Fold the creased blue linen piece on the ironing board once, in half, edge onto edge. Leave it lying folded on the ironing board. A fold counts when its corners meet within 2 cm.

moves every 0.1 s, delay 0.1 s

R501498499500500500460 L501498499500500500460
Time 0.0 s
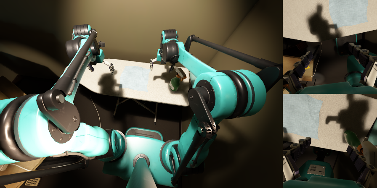C563 R533652374500600500599500485116e543550277 L440638360500600500599500484116e457543260

R499499504500496500460 L504499505500504500460
R495499511500490500460 L508499516500510500460
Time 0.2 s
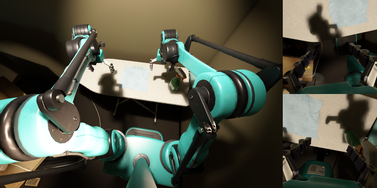C563 R533652374500600500599500485116e543550277 L441638360500600500599500483116e457543260

R490501524500480500500 L516502536500520500500
R485503538500471500460 L524507556500529500460
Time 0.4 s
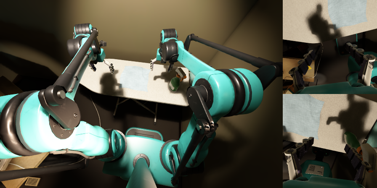C563 R532652378500600500600499494080e542551280 L442638365500600500597500475080e457543265

R481508548500464500460 L531513570500535500460
R479512552501461500467 L534520576500539500467
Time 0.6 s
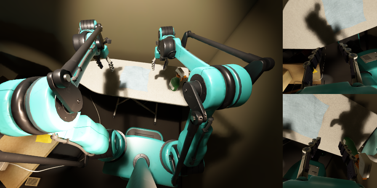C563 R529654385501600499599500513053e541554287 L447640375500600499590500457053e456545275

R479518551501460501500 L534528575501540500500
R480524548501460501500 L533535572501540500500
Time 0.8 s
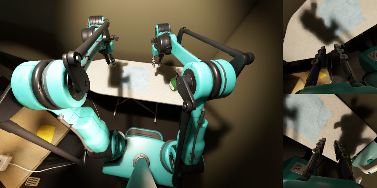C564 R525656393501600499594500534031e539559293 L452644387500600499579499438031e457548286

R482532543501460501500 L531542568501540499500
R484539539501460500500 L530550565501540499500
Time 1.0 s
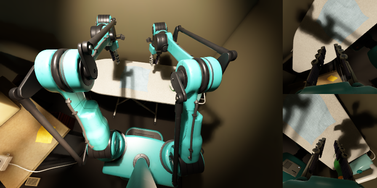C564 R522661401500600499584500554031e537565301 L457650399500600499563499423031e458553298

R486545533501460500500 L527559559501541499500
R489549526501460500500 L524566551502541500500
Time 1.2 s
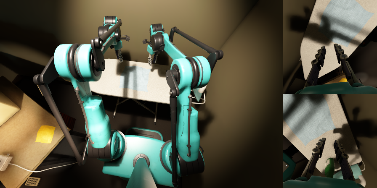C564 R520668406500600499570500572031e536572307 L462659409500600499544499410031e459560309

R492551519501459500500 L519570540502541500500
R495551512501459501500 L514571529501540500500
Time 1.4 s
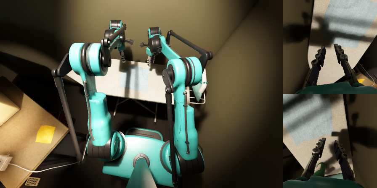C564 R518677410500600499552500585031e534577311 L465671416500600499523499403031e461568318

R498544507501464501500 L509563518501536500500
R499535503501471500500 L505551510501529500500
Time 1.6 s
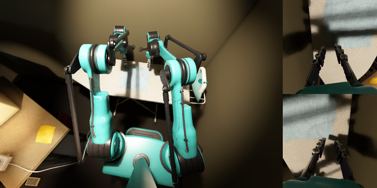C564 R517685412500600500532500595031e534582315 L467682420500600499501499400031e462575324

R500522500500481500500 L503533504501519500500
hold
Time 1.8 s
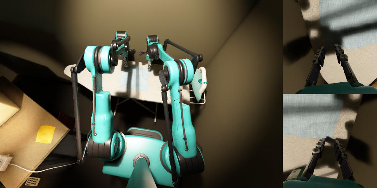C564 R517690412500600500519500598031e533585316 L467689421500600500488500401031e462579327

R501503498500496500500 L501505499500504500500
hold
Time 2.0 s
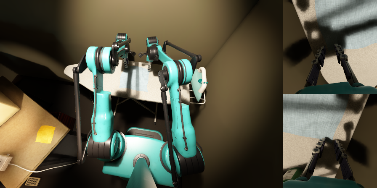C564 R517691412500600500516500599031e533585317 L467691421500600500485500401031e462580328

hold
hold
hold
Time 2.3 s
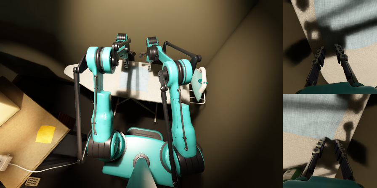C564 R517691412500600500516500599031e533585317 L467691421500600500484500401031e462580328

hold
R501497499 L501497498
R501496498 L501496498
hold
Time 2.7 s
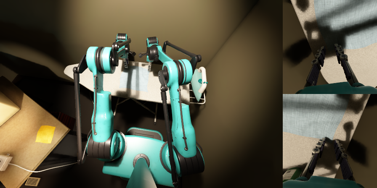C564 R517691412500600500516500599031e533585317 L467691421500600500485500401031e462580328

hold
hold
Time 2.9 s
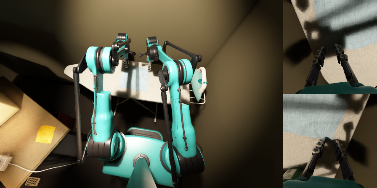C564 R517691412500600500516500599031e533585317 L467691421500600500485500401031e462580328

hold
R500501500 L500500499
R498507501 L499506501
R498511501 L499511502
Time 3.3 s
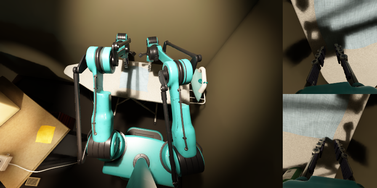C564 R517691412500600500516500599031e533586317 L467691421500600500485500401031e462580328

R498513501 L499513502501501500500
R499512500 L500511500
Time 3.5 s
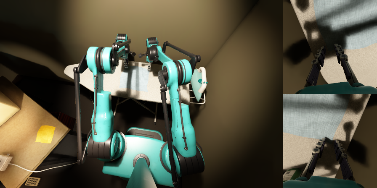C564 R517693413500600500516500599031e533587318 L467693422500600500484500401031e462582329

R500508499 L500507499
R500505499 L501504499500500500500
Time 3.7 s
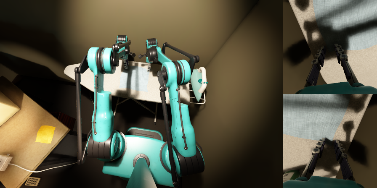C564 R517695413500600500516500599031e533588318 L467695422500600500484500401031e462582330

R501502499 L501503499
R501503499
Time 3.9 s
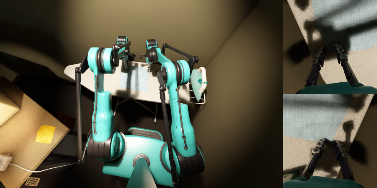C564 R516696413500600500516500599031e533589319 L467696422500600500484500401031e462583330

hold
hold
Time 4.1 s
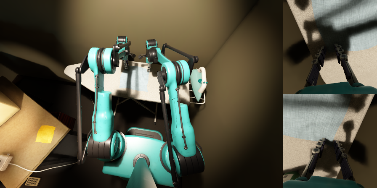C563 R516696413500600500516500599031e533589319 L467696422500600500484500401031e462583331

hold
R501502501501500500468 L501502500501500500469
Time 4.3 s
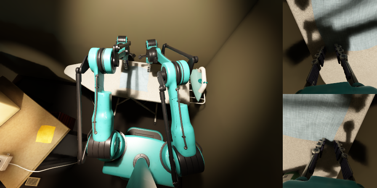C563 R516696413500600499516501599031e533589320 L467696422500600500484500401031e462583331

hold
hold
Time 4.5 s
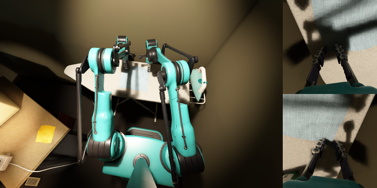C563 R516696413500600499516501599030e533589320 L467696422500600500484500401031e462583331

R501502501
L501500501
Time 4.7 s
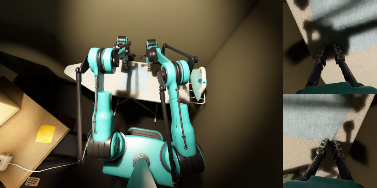C563 R516696413500600499516501599005e533589320 L467696422500600500484500401009e462583331

L500500500
hold
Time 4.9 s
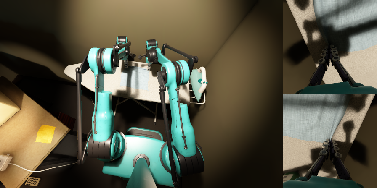C564 R516696413500600500516500599002e533589319 L467696422500600500484500401002e462583331

L500500500500500500500
hold
hold
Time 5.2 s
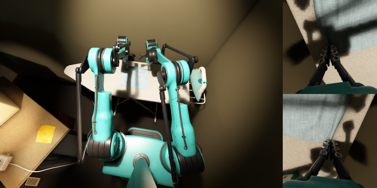C564 R516696413500600500516500599002e533589319 L467696422500600500484500401002e462583331

R501493498501501500500 L500493497501500500500
R500484495502501500500 L500484494502500500500
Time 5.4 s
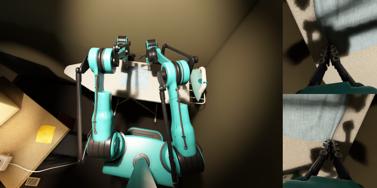C564 R516696413500600500516500599002e533589319 L467696422500600500484500401002e462583331

R499471487503500500500 L499471487503500500500
R498461478504500499500 L498461479504500499500
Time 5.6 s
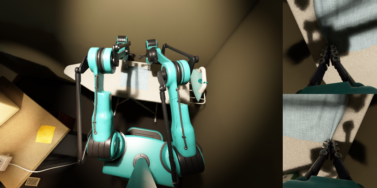C564 R516694412500600501516499599002e533585316 L467694421500600501484501401002e462579327

R497460469505500499500 L496459469505500499500
R495464462505500499500 L495463461505500499500
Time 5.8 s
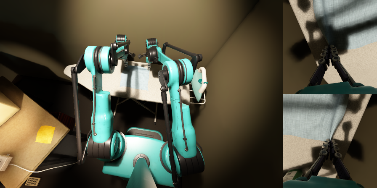C564 R516688408500600503516497599002e533578311 L466688418501600503484503401002e461573322

R494474456505500499500 L494473455505500499500
R494483452504500499500 L493483451504500499500
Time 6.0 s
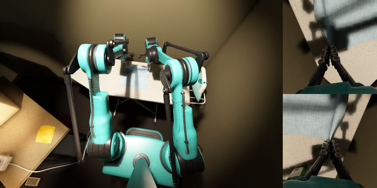C564 R515683403501600506516493598002e533571305 L465682412501600506484507402002e461566316

R494494449504500499500 L493493448504500500500
R494501448504500500500 L493502447504500500500
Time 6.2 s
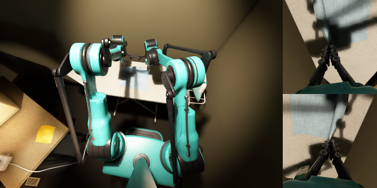C564 R514680395502600509516491598002e533565300 L464680404502600509484509402002e460561310

R494509448504500500500 L493509447504500500500
R494515450504501499500 L493515449504500499500
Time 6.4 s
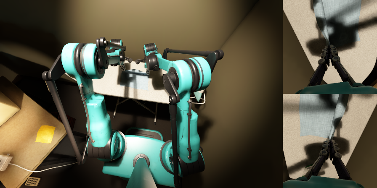C564 R513681389502599511516489598002e533563297 L463680398502599511484511402002e460559307

R494520452504500499500 L494520451504500499500
R495522456504500499500 L494523455504500499500
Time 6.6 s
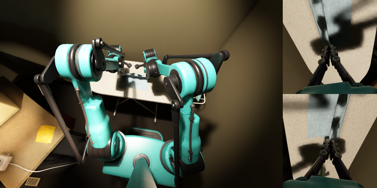C564 R512684380502599514516485598002e532559292 L462683388503599514484514402002e459555302

R495522462504500500500 L495523461504500500500
R497520469 L496520468503500500500
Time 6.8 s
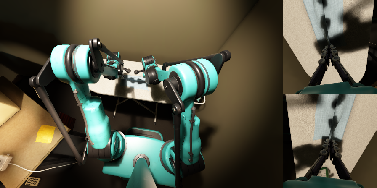C564 R511688373503598517516483597002e531558291 L461688381503599517484517403002e458555301

R498516476502500500500 L498516477502500500500
R498512483 L499512483
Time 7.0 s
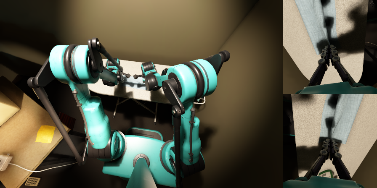C563 R510691368502598519516481597002e530559291 L460691376503598519484519403002e458555302

R499506490501500499500
L500502494
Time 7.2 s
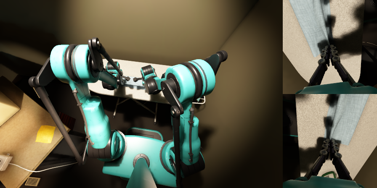C564 R510693365503598520516480597002e529559291 L460693374503598519484520403002e458556303

hold
hold
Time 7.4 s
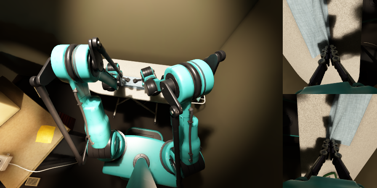C564 R509694365503598520516480597002e529559291 L460694373503598519484519403002e458556303

R501499499
L500499499501500500500
hold
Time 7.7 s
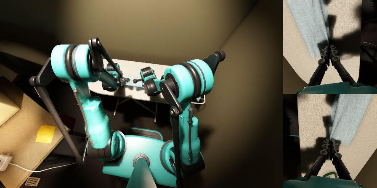C564 R509694365503598520516480597002e529559291 L460694373503598519484519403002e458556303

hold
L501498499
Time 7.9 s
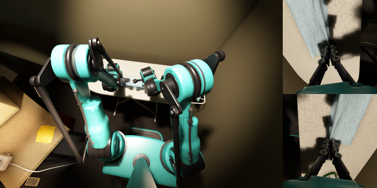C564 R510694365503598520516480597002e529559291 L460694373504598520484520403002e458556303

R501498499500500500540 L501498499500500500540
R501498499500500500540 L501497499500500500540
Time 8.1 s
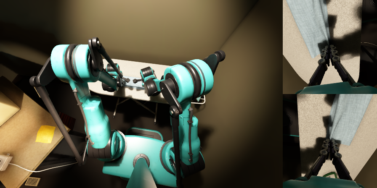C564 R510694365503598520516480597002e529559291 L460694373504598520484520403002e458556303

R500496498500500500540 L500495498499500500540
R500492496499500501540 L500492497499500500540
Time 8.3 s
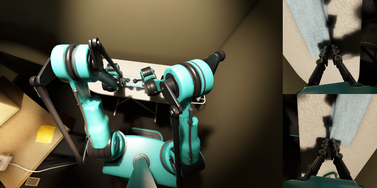C564 R510694365503598520516480597025e529559291 L460694373504598519484520403032e458555303

R500484494497500501540 L500484494497500501540
R500473491494500501540 L499473491495500501540
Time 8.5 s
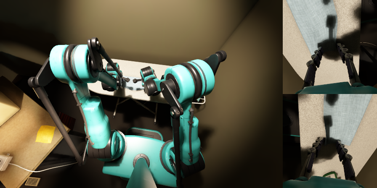C564 R509693364503598519516481597050e529559290 L460693372504598519484519403054e458555302

R501461490492500501540 L498461491492500502540
R504450491489500502534 L496450492489499502530
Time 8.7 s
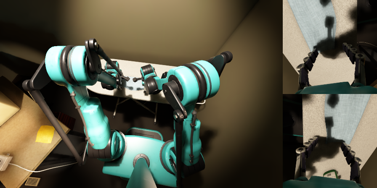C564 R509687363502599514516485598099e531555286 L459687371503599514484515402103e458552296

R507447494489500502500 L493447496488499502500
R512450499489500502500 L490449502489500502500
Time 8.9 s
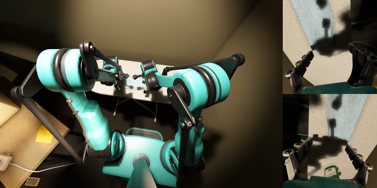C563 R510678362501600508516492598116e534552281 L458679370502600508484508402116e458549291

R512461501491500502500 L491461505492500502500
R508476502 L494475504
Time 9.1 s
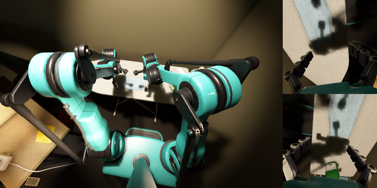C563 R512671362500600502516498599116e535551279 L456671371501600502484502401116e457548288

L497488501
hold
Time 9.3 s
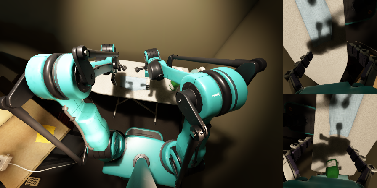C564 R513669362500600500517500599116e536551278 L456669371500600500484500401116e457548287

hold
L500498499500500500500
